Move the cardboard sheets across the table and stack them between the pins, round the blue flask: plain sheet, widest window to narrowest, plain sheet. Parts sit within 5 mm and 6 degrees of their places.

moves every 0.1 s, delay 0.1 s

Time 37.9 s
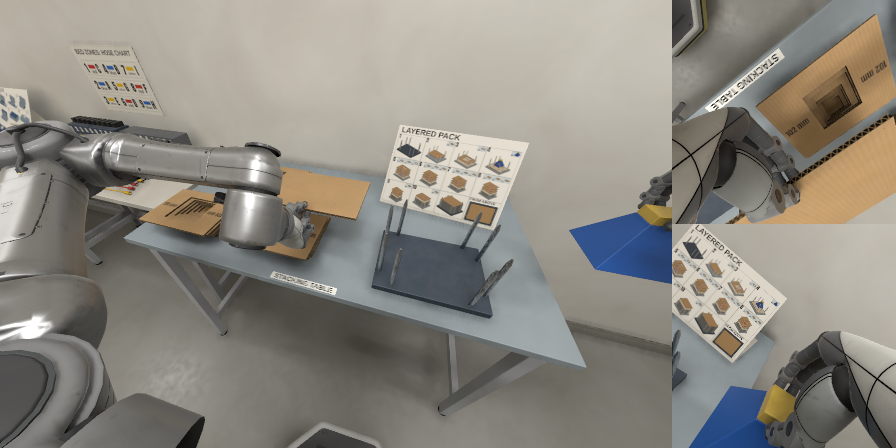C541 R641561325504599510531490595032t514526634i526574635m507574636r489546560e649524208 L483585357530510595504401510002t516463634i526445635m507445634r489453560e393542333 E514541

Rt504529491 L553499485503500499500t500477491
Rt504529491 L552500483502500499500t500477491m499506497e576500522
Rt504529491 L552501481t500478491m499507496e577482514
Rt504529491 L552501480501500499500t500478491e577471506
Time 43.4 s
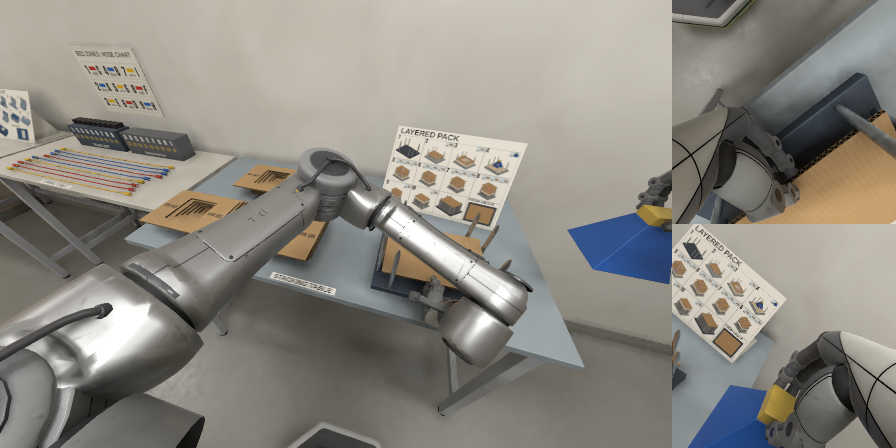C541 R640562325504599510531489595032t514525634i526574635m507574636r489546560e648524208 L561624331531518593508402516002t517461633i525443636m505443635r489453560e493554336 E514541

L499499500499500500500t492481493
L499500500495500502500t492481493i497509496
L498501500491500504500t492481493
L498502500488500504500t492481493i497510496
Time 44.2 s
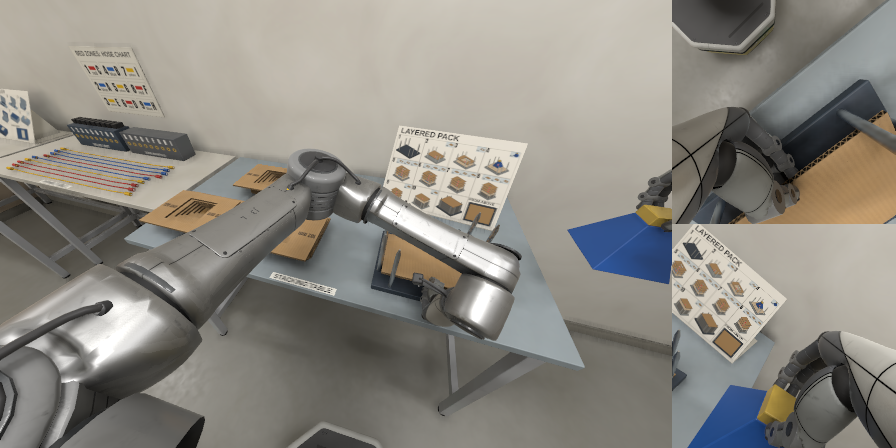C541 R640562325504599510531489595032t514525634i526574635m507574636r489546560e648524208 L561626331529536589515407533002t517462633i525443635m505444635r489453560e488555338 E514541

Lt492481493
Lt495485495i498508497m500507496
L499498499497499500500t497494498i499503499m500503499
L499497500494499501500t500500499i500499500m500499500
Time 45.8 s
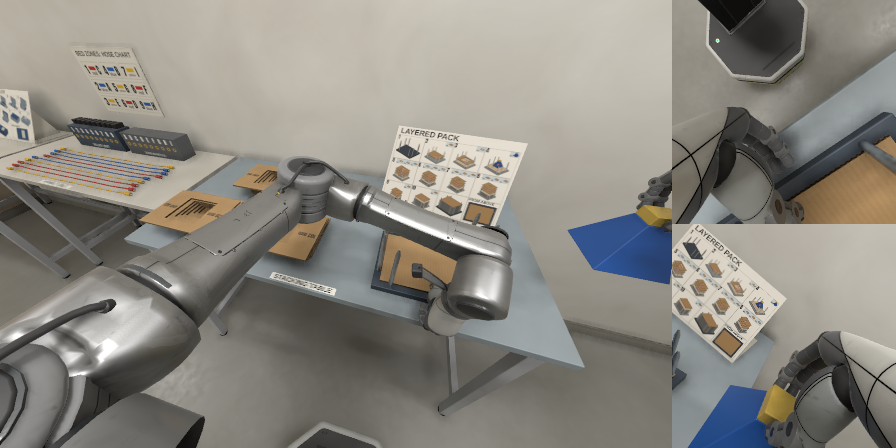C541 R640562325503599510531490595032t514525634i526574635m507574636r489546560e648524208 L556627322524558578517418555040t514478634i526423635m507421635r489456570e484559340 E514541

L447481503
L444484509
L444487513e448486513
Re500500502 L445488514e445486510
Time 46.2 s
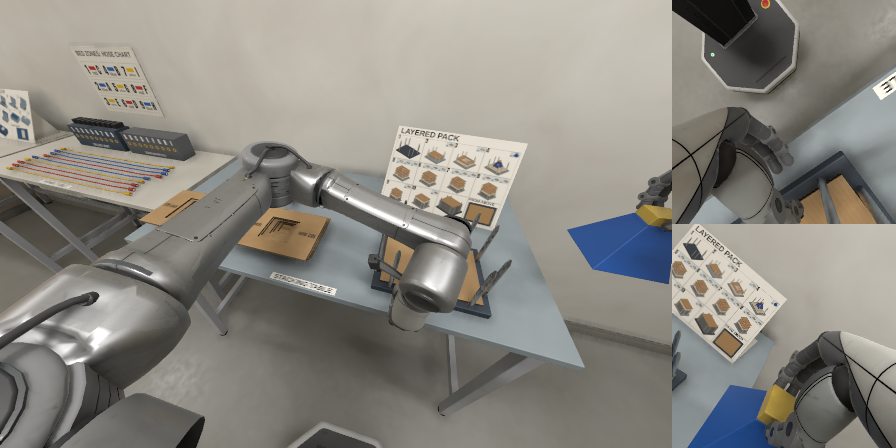C541 R640562325503599510531489595032t514525634i526574635m507574636r489546560e648524208 L535620324525558578517418555038t514477634i526422635m507422635r489457571e468554346 E514541

L444489514e443488506
L444490514e440488502
L444490515e435488498
L443492515e434489492
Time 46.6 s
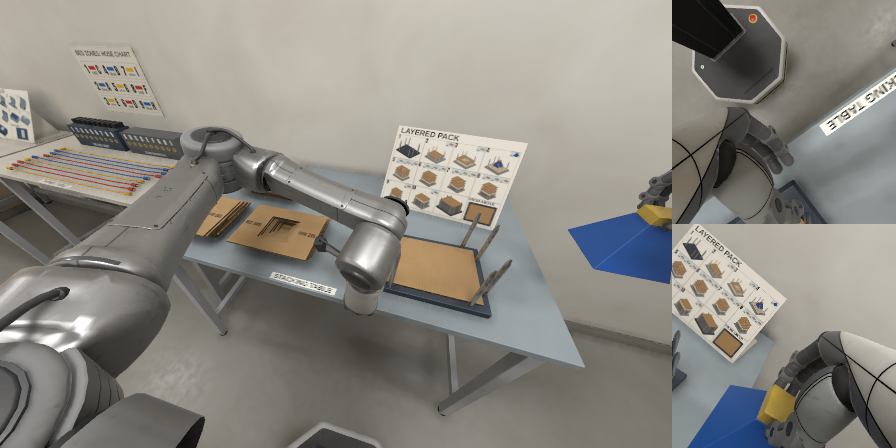C541 R640562325503599510531489595032t514525634i526574635m507574636r489546560e648523208 L512616330525558578517418555038t514477634i526422635m507422635r489457571e443548349 E514541

L443493516e430486487
Re502502503 L444494516
L444495515
L444498515
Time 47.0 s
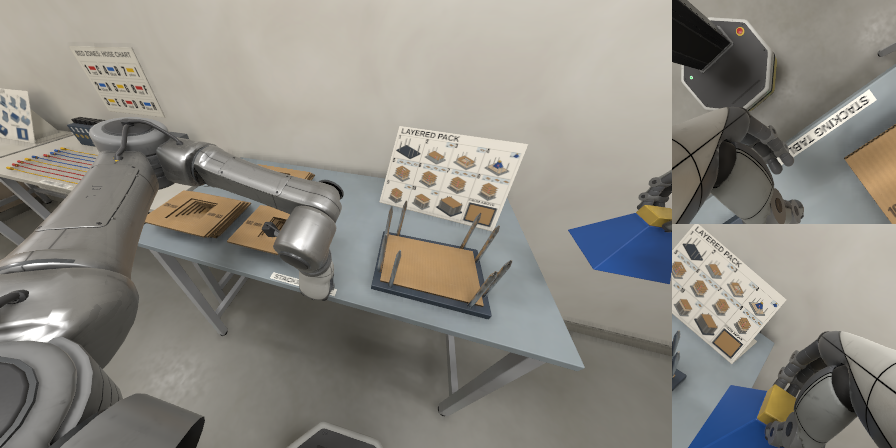C541 R640562325504599510531489595032t514525634i526574635m507574636r489546560e648523208 L489613337525558578517418555038t514477634i526422635m507422635r489457571e414543343 E514541

L444497516
L444498516e438485455
L444498516e443484450
L444498516e449485447
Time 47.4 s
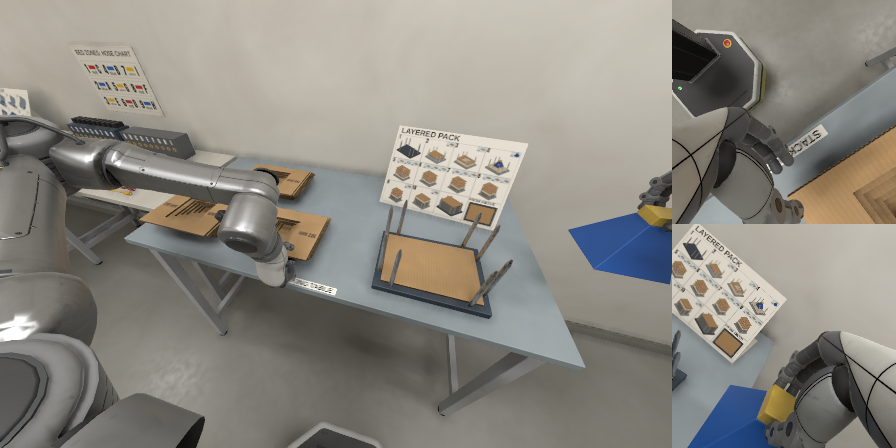C541 R641562325503599510531489595032t514525634i526574635m507574636r489546560e649523208 L466612344524558578517418555038t514477634i526422635m507422635r489457571e385537327 E514541

L445498516e457486447
L445498516
L445499516
L445499515
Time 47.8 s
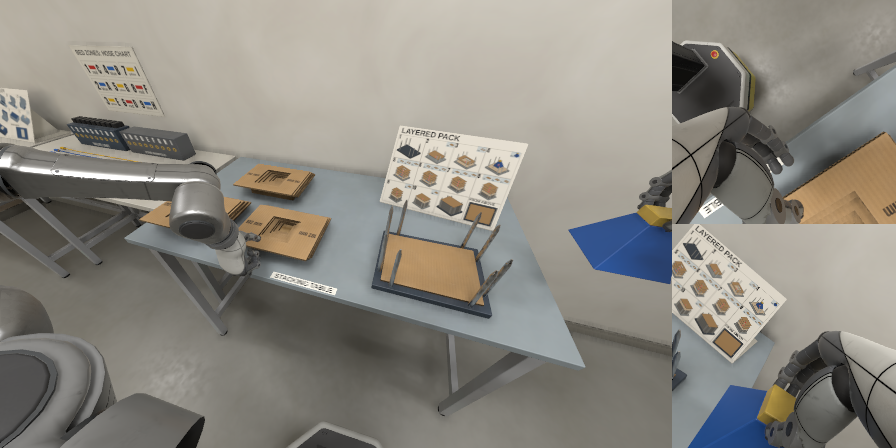C541 R641562325504599510531489595032t514525634i526574635m507574636r489546560e649524208 L443612351524558578517418555038t514477634i526422635m507422635r489457571e366531304 E514541

L445498515
L445498515
L444498516
L444498516
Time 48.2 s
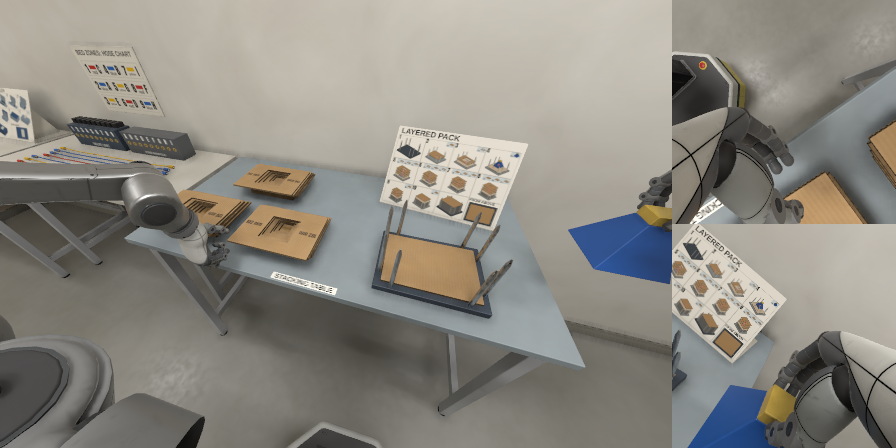C541 R641561325504599510531489595032t514525634i526574635m507574636r489546560e649524208 L419611358524558578517418555038t514477634i526422635m507422635r489457571e358526285 E514541

L445498516
L446498515
L445498515
L445498515
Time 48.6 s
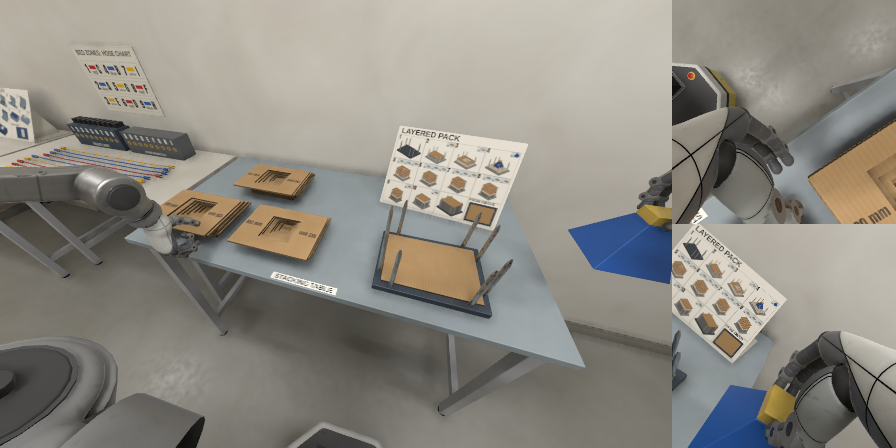C541 R641561325504599510531489595032t514525634i526574635m507574636r489546560e649524208 L396611366524558578517419556038t514477634i526422635m507422635r489457571e356523274 E514541

L445499516501500500500
L446499515
L452498513
L460498511
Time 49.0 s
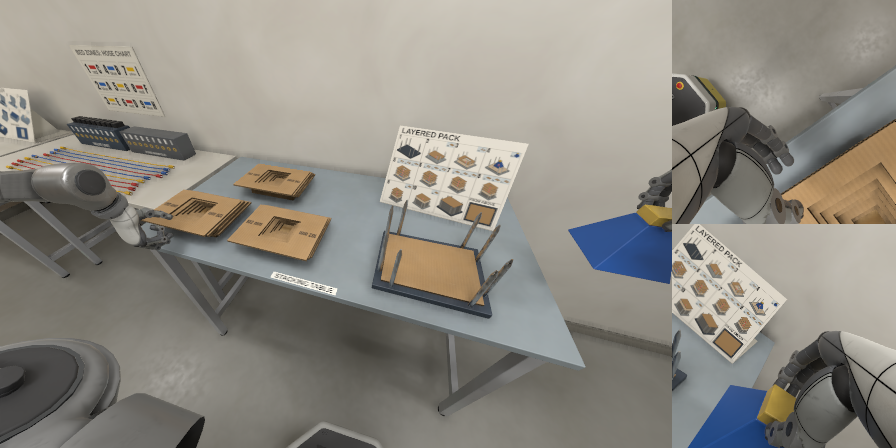C541 R641561325504599510531489595032t514525634i526574635m507574636r489546560e649524208 L373610373524558578516418555038t514477634i526422635m507422635r489457571e356523272 E514541

L476499506
L492499501
hold
hold
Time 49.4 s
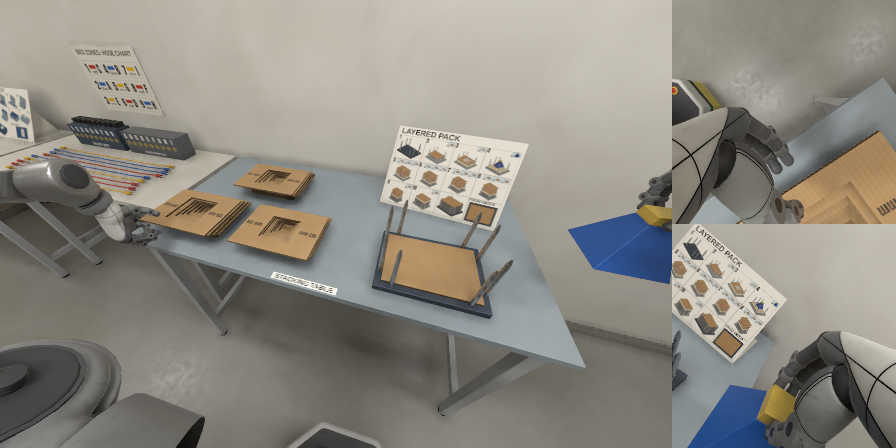C541 R641561325504599510531489595032t514525634i526574635m507574636r489546560e649524208 L365610375524558578517418555038t514477634i526422635m507422635r489457571e356524273 E514541

hold
hold
L501500499
hold
L501499499
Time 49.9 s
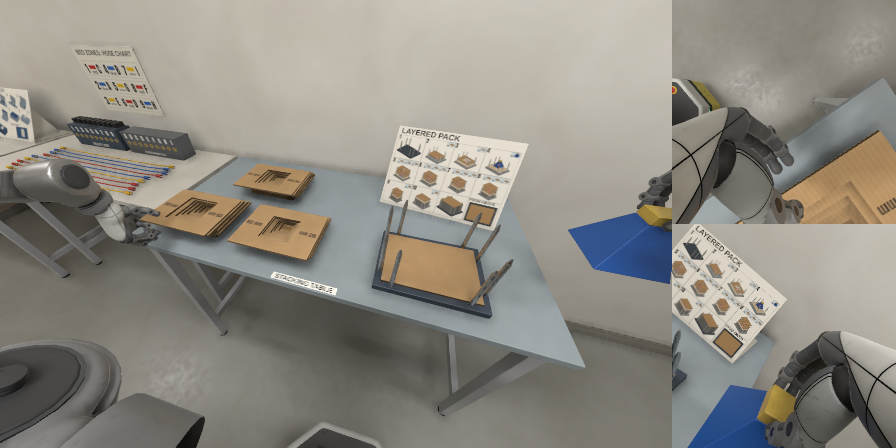C541 R641561325504599510531489595032t514525634i526574635m507574636r489546560e649524208 L365610375524557578517418555038t514477634i526422635m507422635r489457571e355524273 E514541

hold
hold
L503510504t500498500i500502500m500501500
L505521510t501494500i500505500m500505500
L505524513i500505500
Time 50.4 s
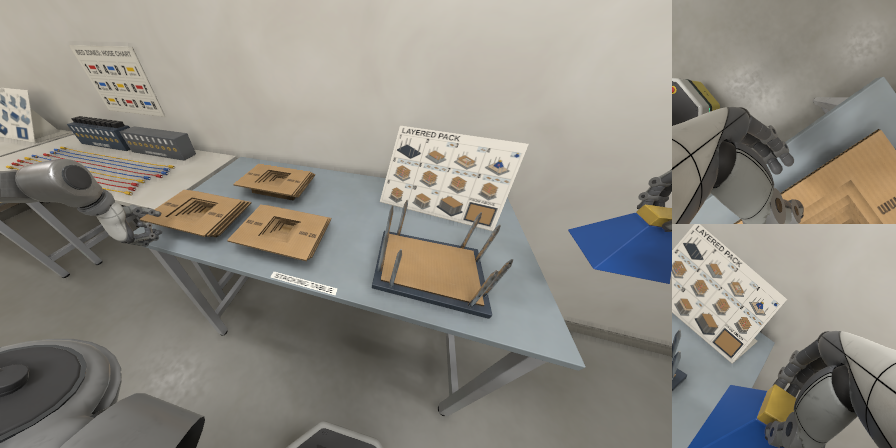C541 R641561325504599510531489595032t514525634i526574635m507574636r489546560e649524209 L365612376524557578517418555037t514476634i526423635m507423635r489457571e355524275 E514541

Rt505529491i498486496m499486494 L504520511t501495500i500505500m500505500
L503513509t501495500i500505500m500505500
L502507506i500505500m500505500
L501503503t501496500i500505500m500505500
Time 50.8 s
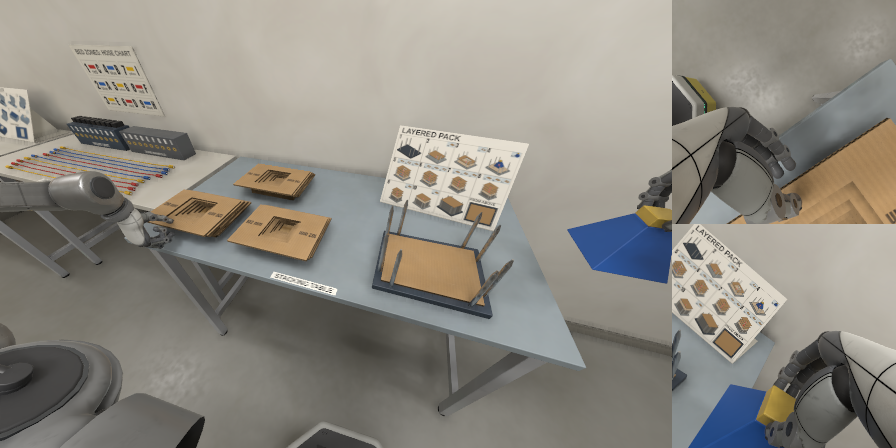C541 R641561325504599510531490595032t514525634i526573635m507574635r489546560e649524208 L367621381524558578517418555023t515469634i526430636m507429635r489457571e356529281 E514541

Lt501496500i500505500m500505500
Lt501495500i500506500m500505500
Lt500501500i500506500m500505500
Li500506500m500505500
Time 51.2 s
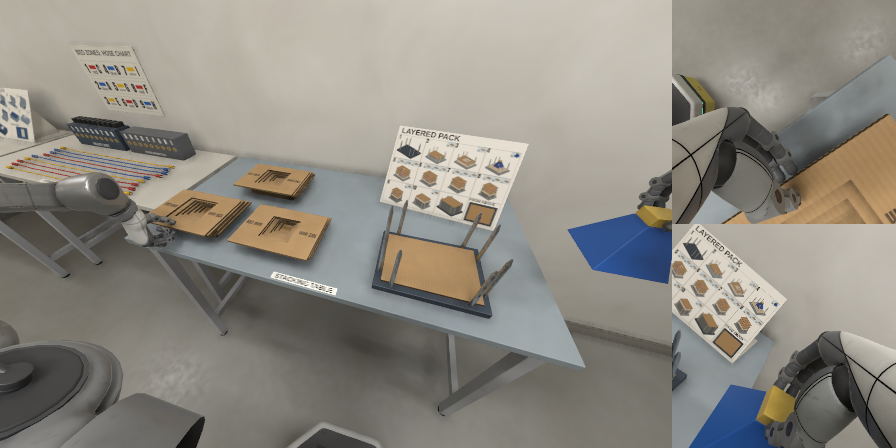C541 R641561325504599510531489595032t514525634i526573635m507574635r489546560e649524208 L368622383524557578517418555013t516465635i526436636m507436635r489457571e356530283 E514541

Li500506500m500505500
Li500505500m500505500
Lt501494499i499503499m500502499
Lt502484496i498505497m500504497r500500498
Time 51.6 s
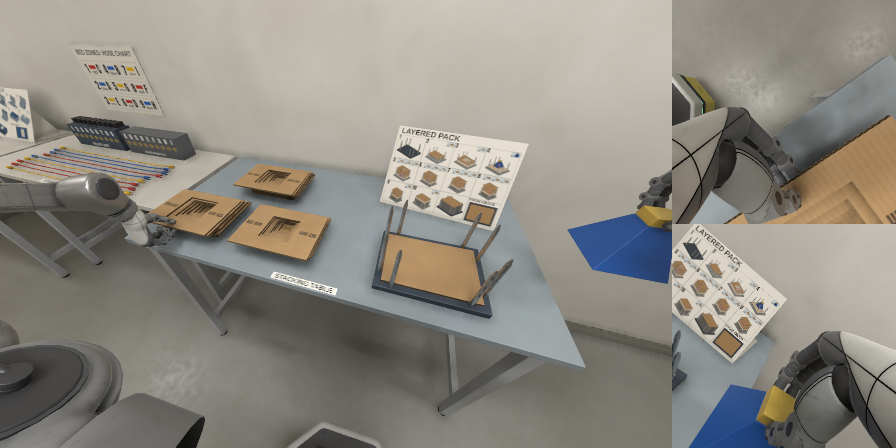C541 R641561325504599510531489595032t514525634i526573635m507574635r489546560e649524208 L368622383524558578517418555009t515468635i526443636m507442636r489457571e356530283 E514541

Lt503476492i498508495m499507495r500500497
Lt502477492i497511495m499510495r500500497
Lt502478492i497512495r500500497
Lt502479492i497513495m499511494r500500497
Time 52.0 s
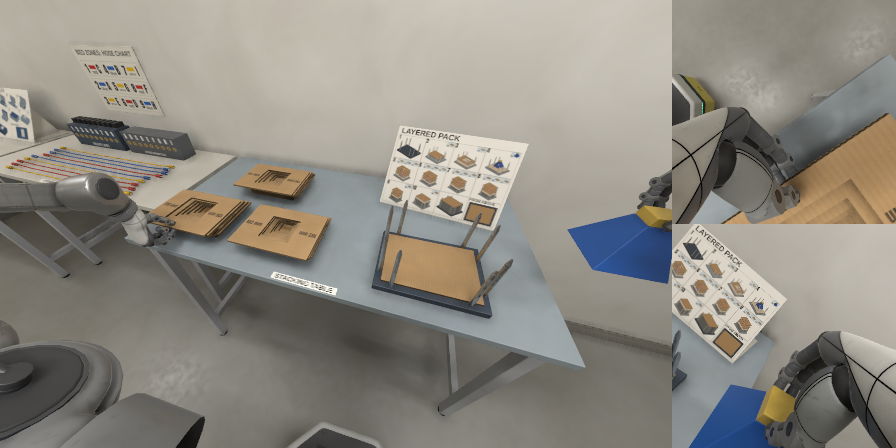C541 R641561325504599510531489595032t514525634i526573635m507574635r489546560e649524208 L368622383524557578517418555005t516463634i526442635m507442635r489456568e356530283 E514541

Lt502479492r500500497
Lt501479492r500499497
L499499498t501479492i497512495r500499497
Lt501479493r500499497
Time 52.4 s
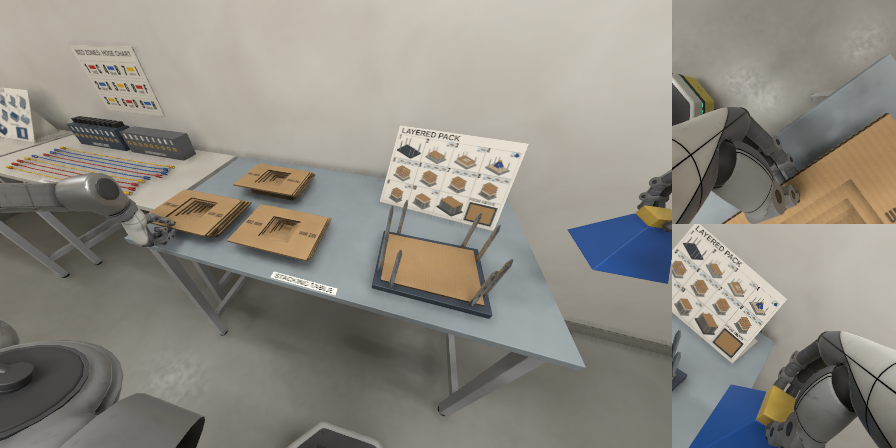C541 R641561325504599510531489595032t514525634i526573635m507574635r489546560e649524208 L368622383524557578517418555005t516463634i526443635m507442635r489456564e356530283 E514541

Lt501479493m499510495r500499498
Lt501479493r500499498
Lt501479492r500498499
L499497497502500499500t501479492
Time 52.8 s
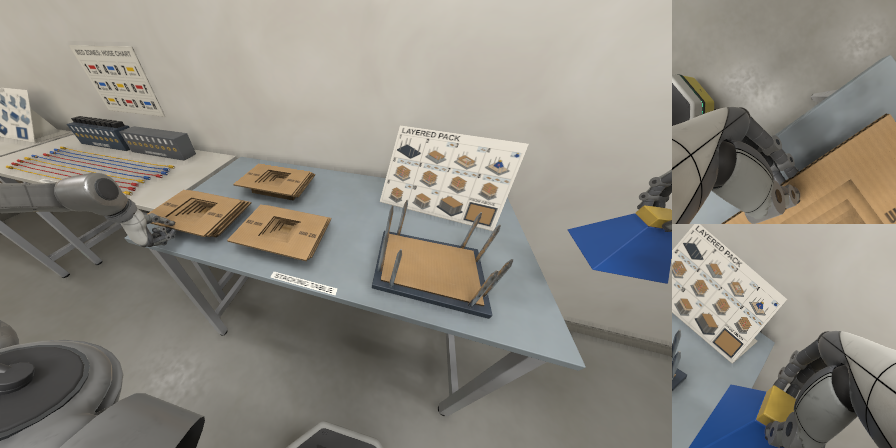C541 R641561325504599510531489595032t514525634i526573635m507574635r489546560e649524208 L367622382524557578517418555005t516463634i526443635m506442635r489454561e356530283 E514541

L498494492507500498500t501479492
L498484491511500497500t501479492
L499469497513500496500t501479492
L500458502514500496500t500479493
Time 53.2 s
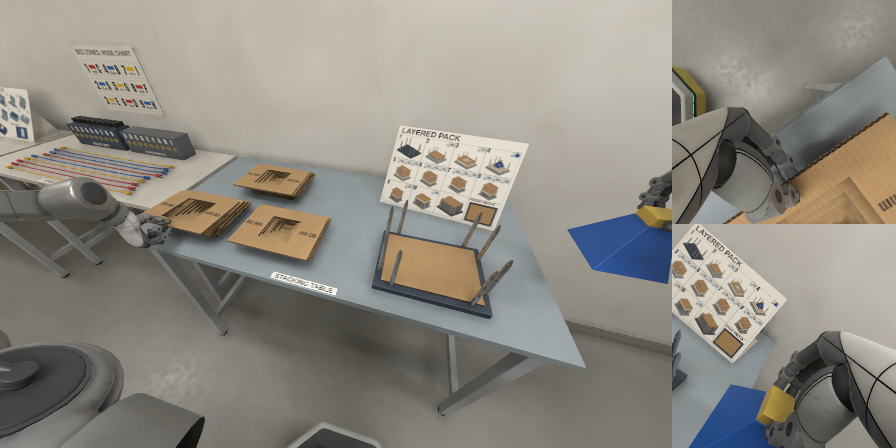C541 R641561325504599510531489595032t514525634i526573635m507574635r489546560e649524208 L367617381526547584514412545003t516463634i525444635m506444634r489453560e356527277 E514541

L502454505514500496500t500479492
L506453505513501496500t500478492i498508497m500506498
L513454504511501496500t500477491m500505498
L526463500508500497500t500477492
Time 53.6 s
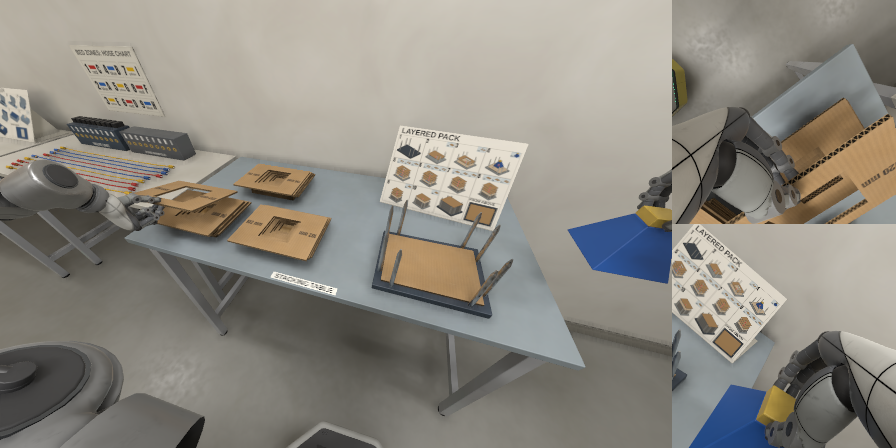C541 R641561325504599510531490595032t514525634i526573635m507574635r489546560e649524208 L369597383528529591509404528002t516464634i525445635m506445633r489453560e355521268 E514541

L542480494505500498500t500477492
L552492490t500478492
L555496489t499478491
L555497489501500500500t499478491e501501510
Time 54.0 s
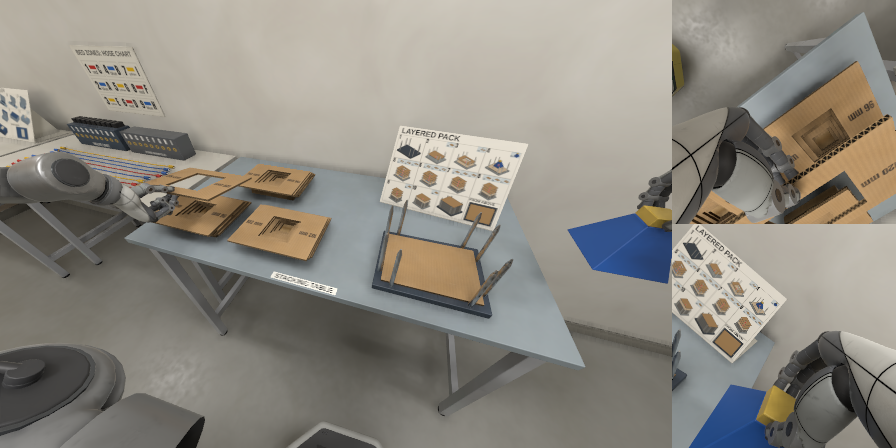C541 R641561325504599510531489595032t514525634i526573635m507574635r489546560e649524209 L387589381528523593507403522002t516463634i525445635m506445633r489453560e356517265 E514541

L555498489t499478491
L555497489501501499500t499478492m500505498
L554498488t499478492
L554497488501500499500t499478492
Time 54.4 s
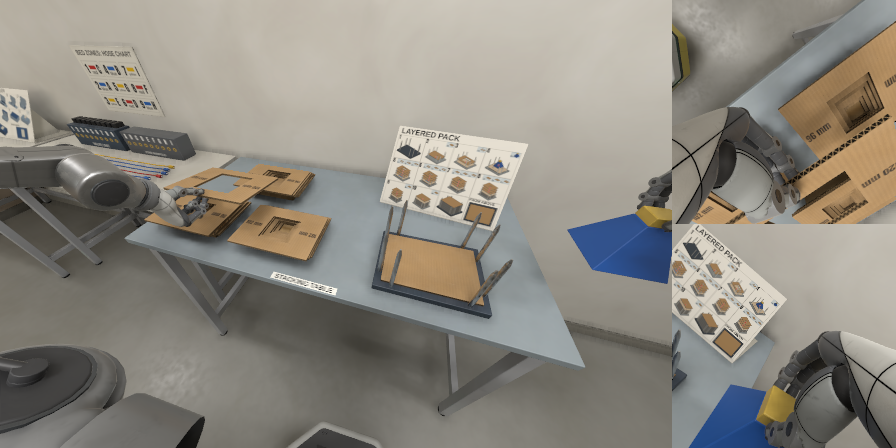C541 R641562325504599510531489595032t514525634i526573635m507574635r489546560e649524208 L410589377529521593506402520002t516463634i525445635m506445634r489453560e357518269 E514541

L553497489t498478492
L553497488502500499500t498478492
L553497487503500499500t498478492
L554497486t498478491
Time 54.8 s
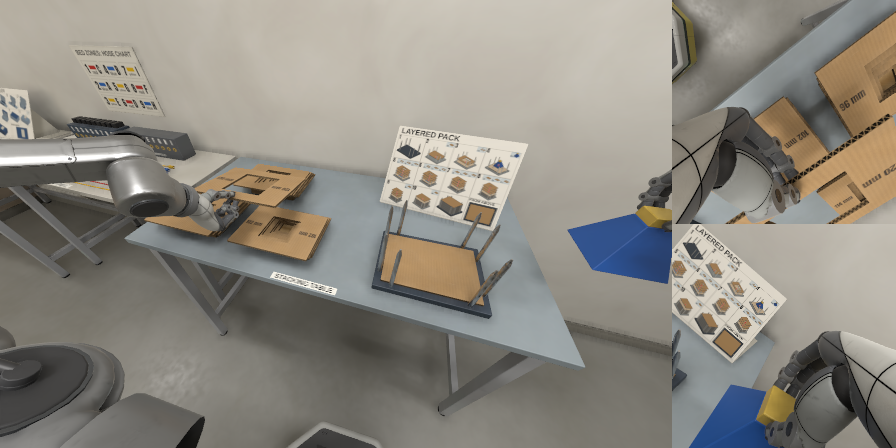C541 R641562325504599510531490595032t514525634i526573635m507574635r489546560e649524208 L433588372529518594506402517002t516463634i525445635m506445634r489453560e357525281 E514541

L554496486502500499500t498478491e517527552
L554496485503500499500t498478491m500505498e524527556
L553496485504500499500t498478491e530529558
L553497484504500499500t497478491e539527560
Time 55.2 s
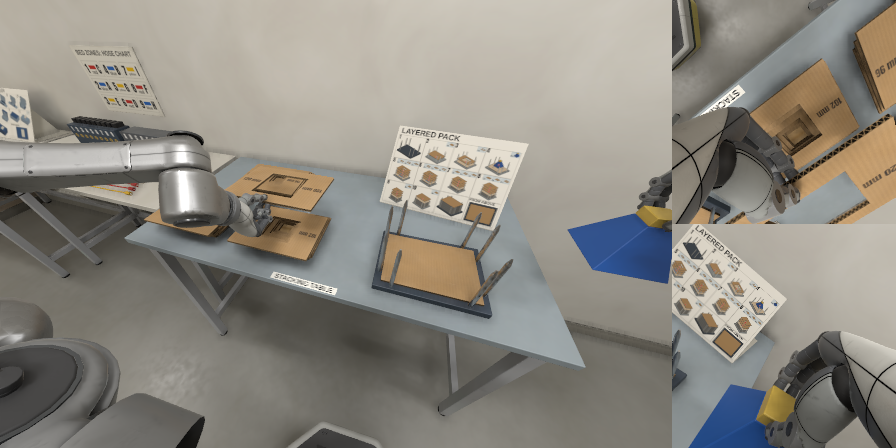C541 R641562325504599510531490595032t514525634i526573635m507574635r489546560e649524208 L456586366529514594505401514002t516463634i525445635m507445634r489453560e364535302 E514541

L553497484504500498500t497478492
L553497484504500498500t497478492
Rt504529491 L553497483503500499500t497478492
Rt504529491 L552498482503499499500t497478492m499505498
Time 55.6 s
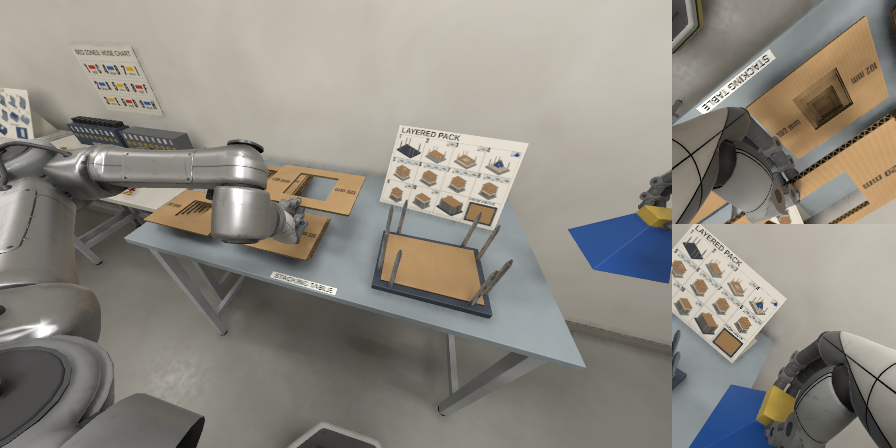C541 R641561325504599510531490595032t514525634i526573635m507574635r489546560e649524208 L479584360530509595502400508002t516463634i525445635m507445634r489453560e383546326 E514541

Rt504529491 L552498482t497478491e574516541
Rt504529491 L552499482502500499500t497478491e574502533
Rt504529491 L552500481t497478491e577485525
Rt504529491 L551501480t496478491e575471517
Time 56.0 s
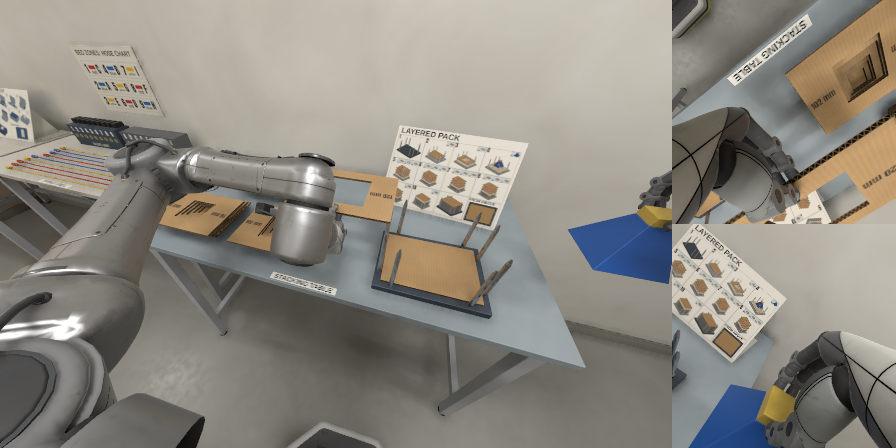C541 R641562325504599510531490595032t514525634i526573635m507574635r489546560e648524208 L501584352529506595501400505002t516463634i525445635m506444634r489453560e414552344 E514541

Rt504529491 L551501480501500500500t496478492e577465509
Rt504529491 L550501481t496478492e573464501
Rt504529491 L551500481t496478492e571463493
Rt504529491 L550501481t496478491e564471489
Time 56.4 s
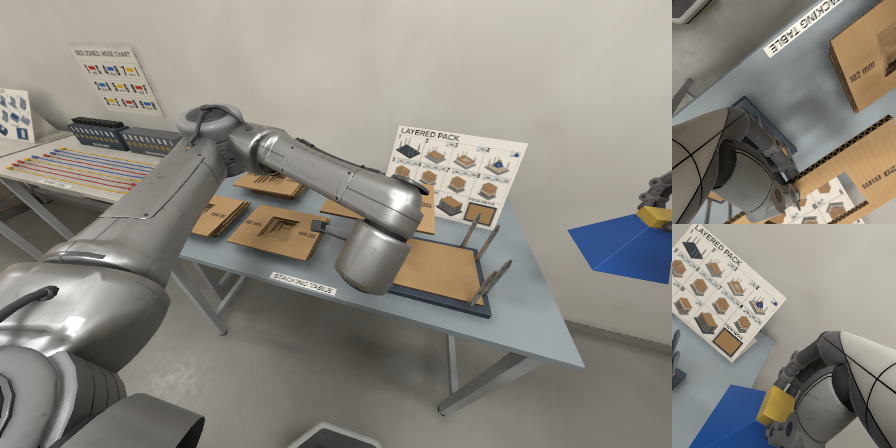C541 R640562325504599510531490595032t514525634i526573635m507574635r489546560e648523208 L524585344529504596502400504002t516463634i525445635m506444634r489453560e447539348 E514541

Rt504529491 L550501481t496478491e560480485
Rt504529491 L550501481500501499500t495478491m500505498e557486482
Rt504529491 L550501480t495478491e553495481
Rt504529491 L547500481t495478492
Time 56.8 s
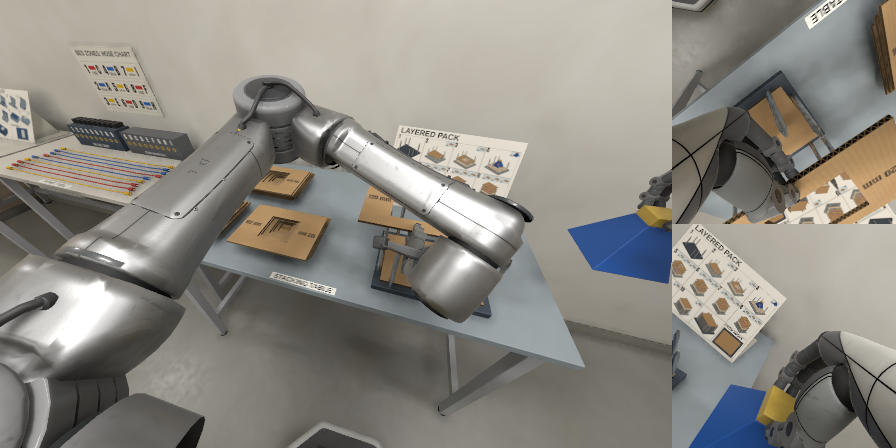C541 R640562325504599510531490595032t514525634i526573635m507574635r489546560e648524208 L546586337529503596501400503002t516463634i525445635m506444634r489453560e475528341 E514541

Rt504529491 L540500484t495478491
Rt504529491 L527500489t495478491
Rt504529491 L511500495t495478491
Rt504529491 L501499499t494478491
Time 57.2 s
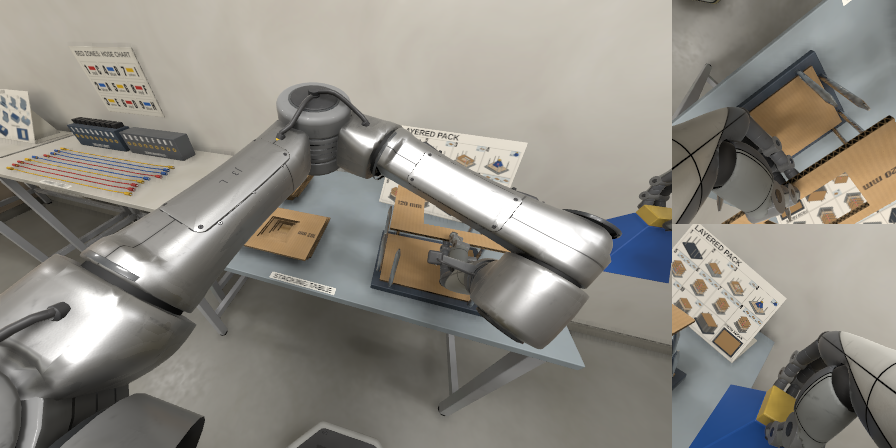C541 R640561325504599510531490595032t514525634i526573635m507574635r489546560e648524208 L561586331529504596501400504002t516463634i525445635m506444634r489453560e490530335 E514541

Rt504529491 Lt494478492
Rt504529491 Lt494478492
Rt504529491 Lt494478491
Rt504529491 Lt494478491
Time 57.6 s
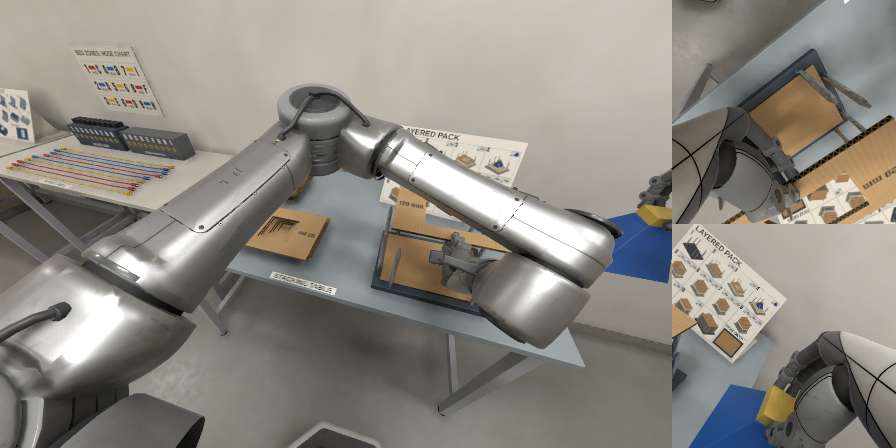C541 R640561325504599510531489595032t514525634i526573635m507574635r489546560e648524208 L561586331529504595501400504002t516463634i525445635m506444634r489453560e491530334 E514541

Rt504529491 L498498499t494478491
Rt504529491 Lt494478491m500505498
Rt504529491 Lt493478491
Rt504529491 Lt493478491i498508497
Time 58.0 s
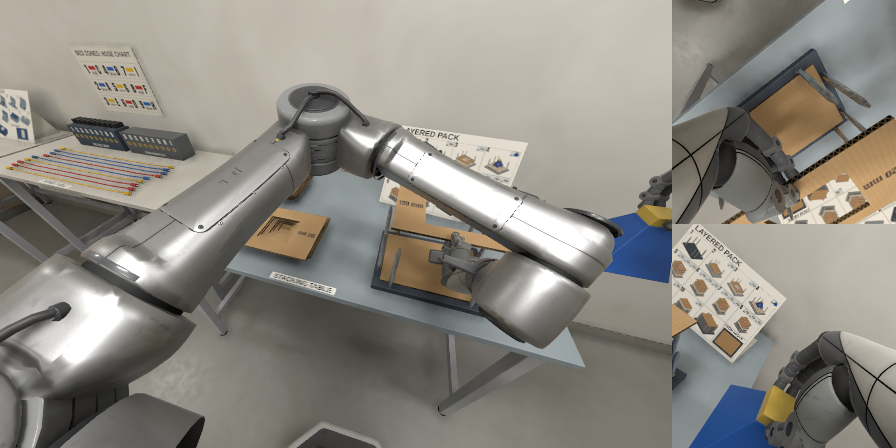C541 R640561325504599510531490595032t514525634i526573635m507574635r489546560e648524208 L561586331530504595501400504002t516463634i525445635m507444635r489453560e491530335 E514541

Rt504529491 Lt493478491
Rt504529491 L498500499500500500500t493479491
Rt504529491 L498503499496500501500t493479491
Rt504529491 L498507499491499502500t493479491
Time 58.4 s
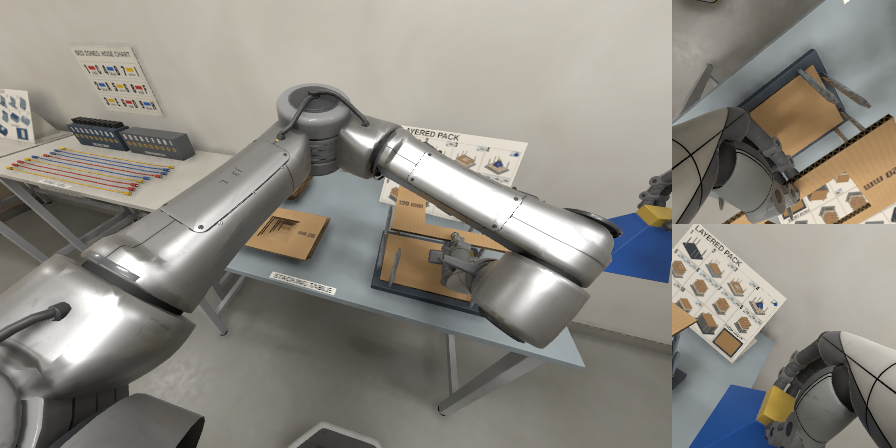C541 R640561325504599510531489595032t514525634i526573635m507574635r489546560e648524208 L561586331530505595501400504002t516462633i525444635m507444635r489453560e491530335 E514541

Rt504529491 L498514499491499501500t493479491
Rt504529491 L498520499495500501500t493479492
Rt504529491 L498525499498500500500t493479492
Rt504529491 L498528499499500500500t493479492
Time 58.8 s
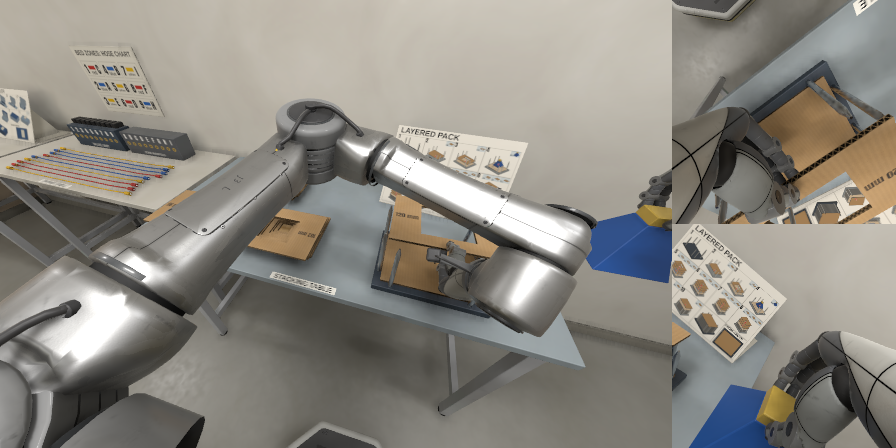C541 R640561325504599510531490595032t514525634i526573635m507574635r489546560e648524208 L561594331529515595503401515002t517462633i525444635m507444635r489453560e489535336 E514541

Rt504529491 L498535499498500500500t493478491i498510496m499506497
Rt504529491 L499542499497500501500t493478491
Rt504529491 L498546499497500501500t493478491
Rt504529491 L498544499497500501500t493477492i498509497e503528499
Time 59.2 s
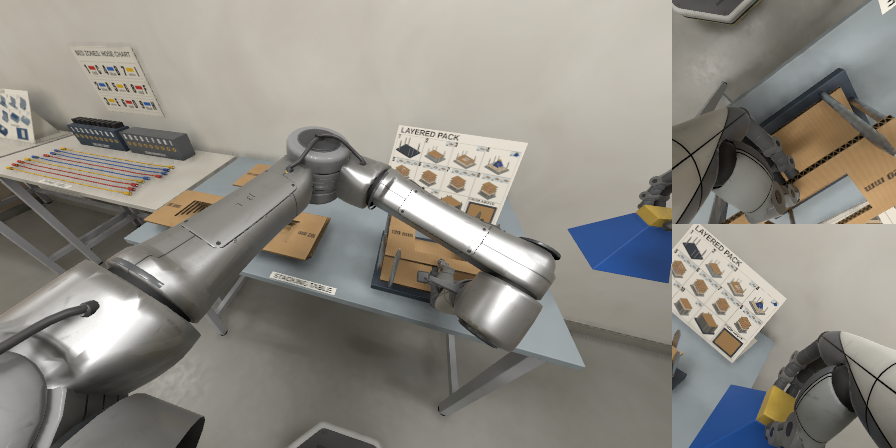C541 R640561325504599510531489595032t514525634i526573635m507574635r489546560e648524208 L561611331528518594504402518002t516462633i525445635m506444635r489453560e490545337 E514541

Rt504529491 L498535499t493477492e502521499
Rt504529491 L499524499499501500500t493477491e501515499
Rt504529491 L499512498t493477491m500507497
Rt504529491 L498504499t493478491
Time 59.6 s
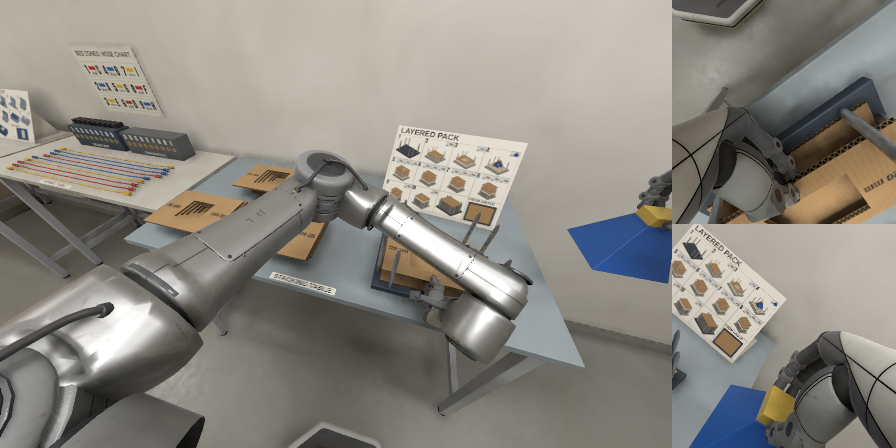C541 R640562325504599510531489595032t514525634i526573635m507574635r489546560e648524208 L561625331528521594505402520002t516462634i526445636m506444635r489453560e492555336 E514541

Rt504529491 Lt493478491
Rt504529491 Lt493478491
Rt504529491 L499498499499500500500t495483494i498507497m500505498
Rt504529491 L499498500494500501500t498494498i499502499m500502499
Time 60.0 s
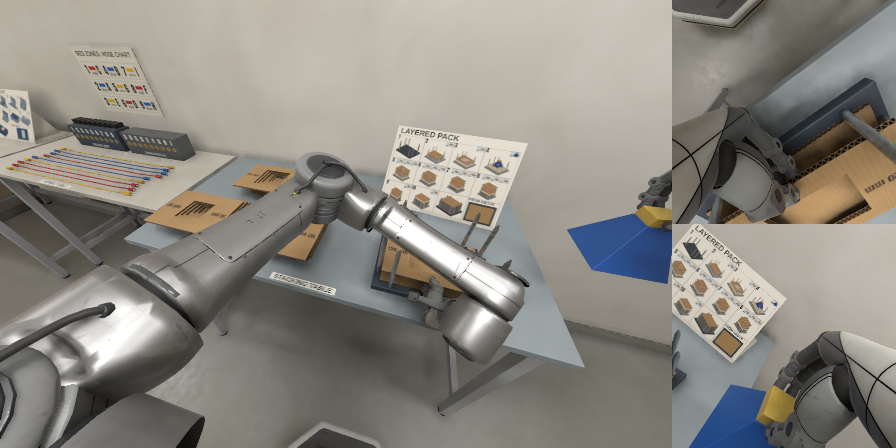C541 R640562325504599510531489595032t514525634i526573635m507574635r489546560e648524208 L561626331528521594505402520002t516462634i526445636m507444635r489453560e491556336 E514541

Rt504529491 L499498500490500503500t500501500i500499500m499500500
Rt504529491 L499497501488500504500m500499500
Rt503529491 L499497500487501504500i500499500m500499500
Rt503529491 L499497500487501504500t500500499i500499500m500499500
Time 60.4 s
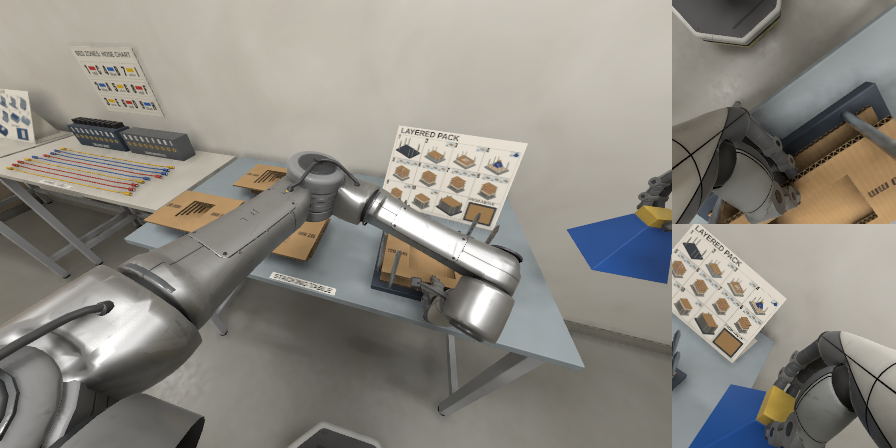C541 R640562325504599510531489595032t514525634i526573635m507574635r489546560e648524208 L561626331527536589510407534005t516465634i526443636m507443635r489453560e488556338 E514541

Rt503529491 L499498500488501504500t500502500i500497500m500497500
Rt503529491 L498498500488500504500t499506500i500491500m500490500r500501503
Rt503529491 L498499498488500504500t499509500i500484500m500488500r500503506
Rt503529491 L497500493t498510500m500488500r500503507
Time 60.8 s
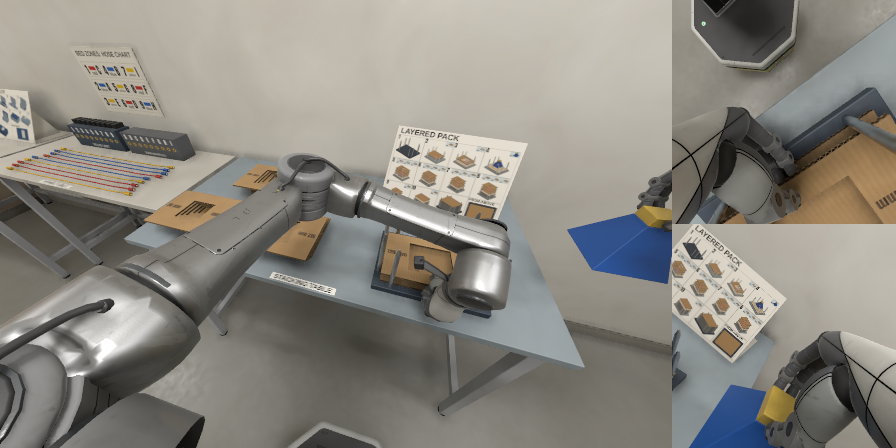C541 R640562325504599510531489595032t514525634i526573635m507574635r489546560e648524208 L560626331525553581516415551016t515468634i526436636m507435635r489454562e484557340 E514541

Rt503529491 L495500488498500501500t498510500i499489499m500489500r500502506
Rt503529491 L492499479t499505500r500500504
Rt503529491 L487496475i500497500r500500503
Rt503529491 L472491482499500500500t500499500
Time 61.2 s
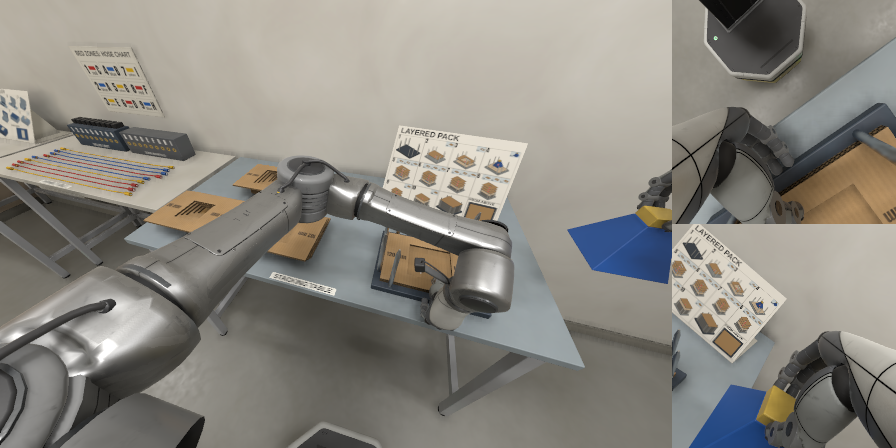C541 R640562325504599510531490595032t514525634i526573635m507574635r489546560e648524208 L558626324524557578517418555040t514478634i525423635m507423635r489456570e484559340 E514541

Rt503529491 L458485493497500501500t500498500
Rt503529491 L450482505497500501500
Rt503529491 L448482512
Rt503529491 L449483515
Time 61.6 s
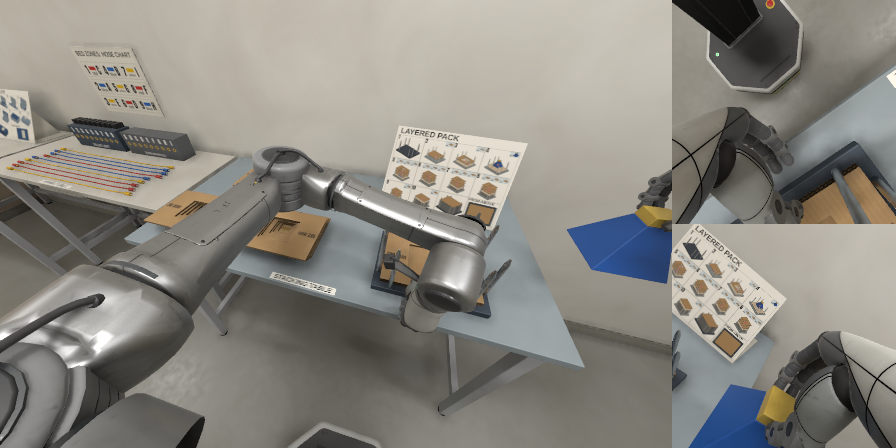C541 R640562325503599510531489595032t514525634i526573635m507574635r489546560e648524208 L541620323524560577518420557038t514477634i526422636m507422635r489457571e473556344 E514541

Rt503529491e501503502 L450483516e448483509
Rt503529491 L450483518
Rt503529491 L450484521
Rt503529491 L451486524
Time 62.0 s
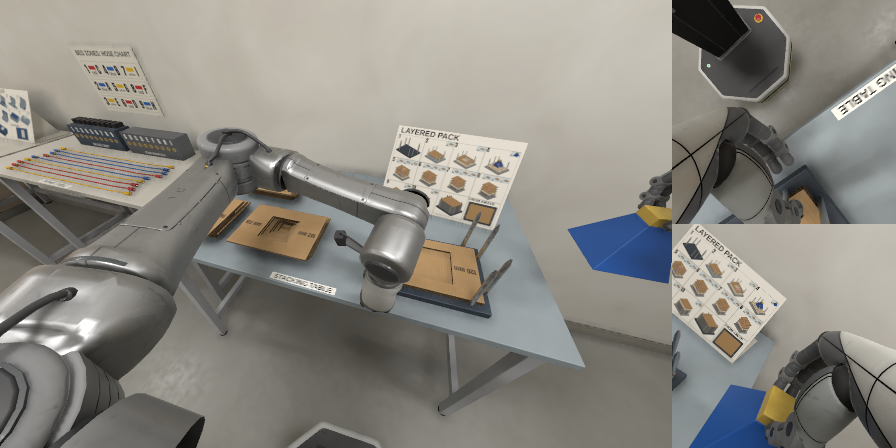C541 R640561325503599510531489595032t514525634i526573635m507574635r489546560e648524208 L521613330524560576518420557038t514477634i526422636m507422635r489457571e450549349 E514541

Rt503529491 L452488527
Rt503529491 L454491530
Rt503529491 L456493533
Rt503529491 L458495535e447491482
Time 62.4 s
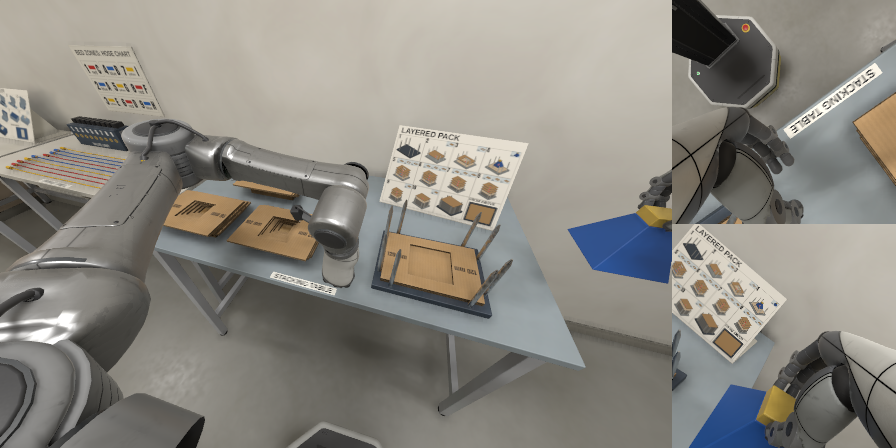C541 R640561325503599510531489595032t514525634i526573635m507574635r489546560e648524208 L501609342524560576518420557038t514477634i526422636m507422635r489457571e424544346 E514541

Rt503529491 L460497537e453493481
Rt503529491 L462498539e455494480
Rt503529491 L462499539
Rt503529491 L462500539
